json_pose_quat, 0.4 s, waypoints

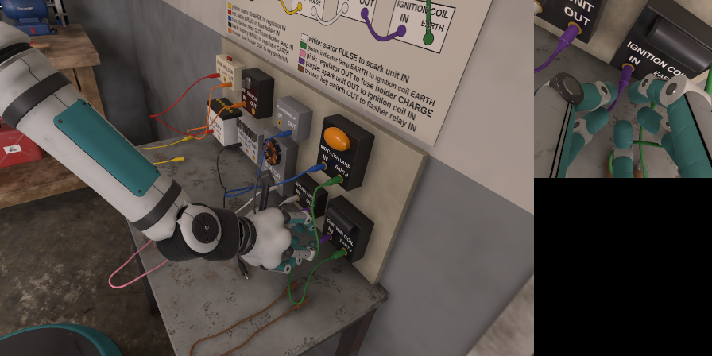R 590 -462 89, 84 -17 -52, -40 -84 -37, 27, tips 0 -22 147, 20 -7 146, 12 17 146, -12 17 146, -21 -7 147. Base. Camera 217 -711 553, 59 55 -59, 71 -70 5
{"arm": {"position": [0.590, -0.462, 0.089], "rotation": [0.063, -0.826, 0.278, -0.487], "gripper": 0.027, "thumb": [0.000, -0.022, 0.147], "index": [0.020, -0.007, 0.146], "middle": [0.012, 0.017, 0.146], "ring": [-0.012, 0.017, 0.146], "little": [-0.021, -0.007, 0.147]}, "base": [0.000, 0.000, 0.000]}

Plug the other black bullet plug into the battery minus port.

{"arm": {"position": [0.485, -0.410, 0.112], "rotation": [0.016, -0.821, 0.361, -0.442], "gripper": 0.028, "thumb": [0.000, -0.023, 0.147], "index": [0.022, -0.007, 0.146], "middle": [0.013, 0.019, 0.147], "ring": [-0.013, 0.018, 0.147]}}
